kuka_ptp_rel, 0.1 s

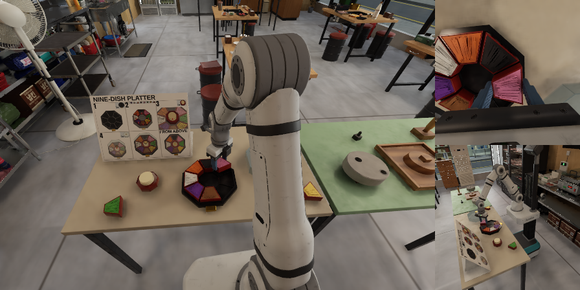R joints -7 26 117 0 37 -35, 516 57 865, -1 0 -100, 67 -74 -1, 55. Torso joints 452. Base. Camera 5 139 1486, 70 -10 -71, -14 -99 0

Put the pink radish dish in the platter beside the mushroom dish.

PTP_REL {A1 -0.03, A2 0.29, A3 0.29, A4 -0.10, A5 -0.80, A6 0.12}
GRIP(45.4)
